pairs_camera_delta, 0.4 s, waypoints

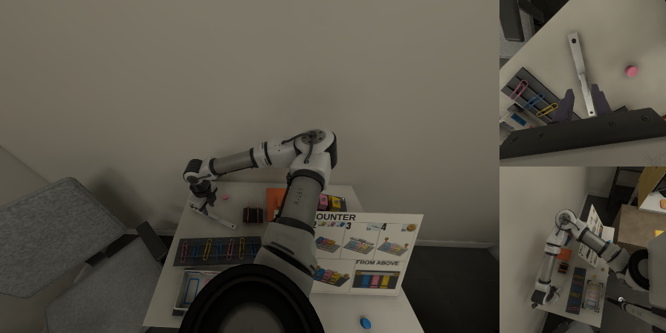R -173 175 694, 0 71 71, 42 -64 64, 34. Base. Camera 693, 0 -71 -71

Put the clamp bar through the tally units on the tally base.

position x=+0 y=+38 z=+40 | base forward=+0 left=+0 turn_left=+0.0
